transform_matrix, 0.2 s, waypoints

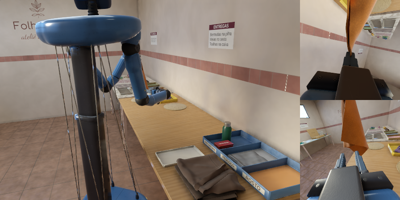R 581 -134 274, 50 86 -2, 86 -50 0, 32. L 656 -20 534, 95 -5 -31, 4 100 -3, 3. Base. Camera -1156 -808 720, 90 35 -28, 35 -94 -4
right matrix: 0.009 0.864 0.503 0.581 0.016 -0.503 0.864 -0.134 1.000 0.000 -0.018 0.274; gripper: 0.032
left matrix: -0.308 0.044 0.950 0.656 -0.014 0.999 -0.051 -0.020 -0.951 -0.029 -0.307 0.534; gripper: 0.003
base: 0.000 0.000 0.000

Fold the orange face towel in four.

right matrix: -0.003 0.881 0.473 0.584 0.001 -0.473 0.881 -0.132 1.000 0.003 0.001 0.275
left matrix: -0.308 0.096 0.946 0.656 0.002 0.995 -0.101 -0.020 -0.951 -0.029 -0.307 0.534; gripper: 0.000
